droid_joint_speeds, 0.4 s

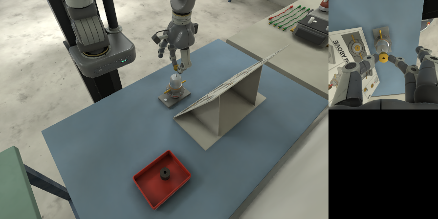R joints 6 6 35 111 -25 75 -161, 454 201 182, 0 0 -100, -99 17 0, 23, tips 0 -23 176, 30 95 176, 0 23 178, -30 97 176. Torso joints 668. Camera 878 -164 631, -49 35 -80, 57 82 1

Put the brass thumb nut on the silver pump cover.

[0.02, 0.03, 0.00, 0.06, 0.01, -0.11, -0.14, 0.95, 0.000, 0.000, 0.000, 0.000, 0.000, 0.000, 0.000, 0.000, 0.000, 0.000, 0.000, 0.000, 0.000]
